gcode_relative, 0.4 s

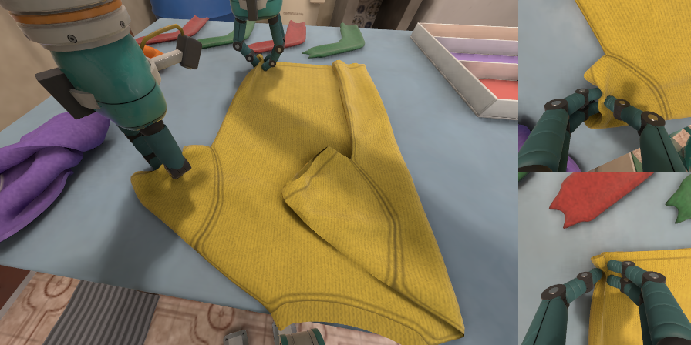R 615 -108 16, 16 -13 -98, -34 -94 7, 5, tips 0 -12 143, 12 12 145, -12 10 144. L 348 69 15, -2 -1 -100, -84 -55 2, 1, tips 0 8 142, 12 -10 145, -12 -11 145. Base. Head -11 54. Camera 179 -14 210, 57 -12 -81, -20 -98 0

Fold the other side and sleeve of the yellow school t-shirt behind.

T1 G91 G1 X-1.1 Y-2.1 Z-0.7 A0.0 B0.0 C0.0 S0.5
T1 M100 (thumb) 0.0 3.4 -0.7
T1 M100 (index) 0.0 -3.2 -0.4
T1 M100 (middle) 0.0 -3.5 -0.4
T2 G91 G1 X-1.8 Y-1.8 Z0.2 A0.0 B0.0 C0.0 S0.0
T2 M100 (thumb) 0.0 -2.2 -1.2
T2 M100 (index) 0.0 2.6 -0.7
T2 M100 (middle) 0.0 2.9 -1.0
